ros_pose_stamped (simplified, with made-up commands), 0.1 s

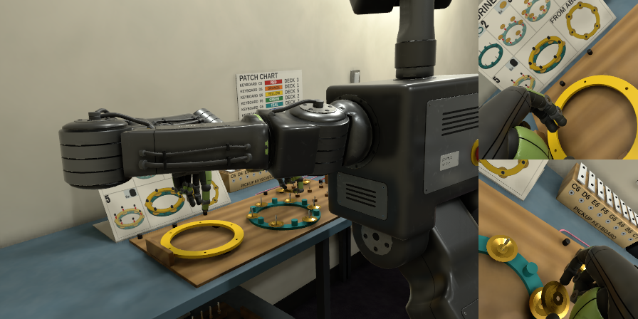R 532 -111 52, 0 -1 -100, 100 2 0, 23, tips 17 20 107, 17 72 108, 7 43 67, -10 41 60, -21 41 54. L 402 268 141, 0 0 -100, -100 0 0, 37, tips 15 -21 124, 24 -73 125, 7 -73 125, -10 -40 66, -21 -39 60. Base. Camera -398 610 439, 84 -49 -22, -51 -86 -7
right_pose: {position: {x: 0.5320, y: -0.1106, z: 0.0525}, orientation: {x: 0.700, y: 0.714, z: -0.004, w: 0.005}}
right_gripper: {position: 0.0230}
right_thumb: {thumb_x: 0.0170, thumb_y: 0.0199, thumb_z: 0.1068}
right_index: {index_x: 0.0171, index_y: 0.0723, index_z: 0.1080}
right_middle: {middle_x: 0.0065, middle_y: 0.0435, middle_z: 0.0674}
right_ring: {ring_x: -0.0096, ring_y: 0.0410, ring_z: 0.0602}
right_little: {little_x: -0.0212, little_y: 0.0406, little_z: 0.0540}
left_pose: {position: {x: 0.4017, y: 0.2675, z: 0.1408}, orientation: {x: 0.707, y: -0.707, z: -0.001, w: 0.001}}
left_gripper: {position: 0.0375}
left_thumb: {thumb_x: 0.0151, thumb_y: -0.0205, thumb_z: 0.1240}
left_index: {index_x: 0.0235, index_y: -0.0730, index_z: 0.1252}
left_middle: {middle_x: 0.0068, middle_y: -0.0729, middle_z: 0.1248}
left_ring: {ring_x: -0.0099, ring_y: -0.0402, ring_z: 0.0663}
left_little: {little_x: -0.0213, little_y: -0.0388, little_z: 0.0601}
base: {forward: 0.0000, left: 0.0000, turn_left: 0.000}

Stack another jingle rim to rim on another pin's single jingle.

right_pose: {position: {x: 0.5341, y: -0.1110, z: 0.0444}, orientation: {x: 0.700, y: 0.714, z: -0.004, w: 0.005}}
right_gripper: {position: 0.0083}
right_thumb: {thumb_x: 0.0171, thumb_y: 0.0239, thumb_z: 0.1058}
right_index: {index_x: 0.0178, index_y: 0.0677, index_z: 0.1067}
right_middle: {middle_x: 0.0065, middle_y: 0.0435, middle_z: 0.0673}
right_ring: {ring_x: -0.0097, ring_y: 0.0411, ring_z: 0.0602}
right_little: {little_x: -0.0209, little_y: 0.0406, little_z: 0.0538}
left_pose: {position: {x: 0.4018, y: 0.2675, z: 0.1408}, orientation: {x: 0.707, y: -0.707, z: -0.001, w: 0.001}}
left_gripper: {position: 0.0376}
left_thumb: {thumb_x: 0.0152, thumb_y: -0.0202, thumb_z: 0.1240}
left_index: {index_x: 0.0233, index_y: -0.0731, index_z: 0.1249}
left_middle: {middle_x: 0.0068, middle_y: -0.0730, middle_z: 0.1248}
left_little: {little_x: -0.0211, little_y: -0.0388, little_z: 0.0602}
base: {forward: -0.0002, left: 0.0000, turn_left: 0.000}
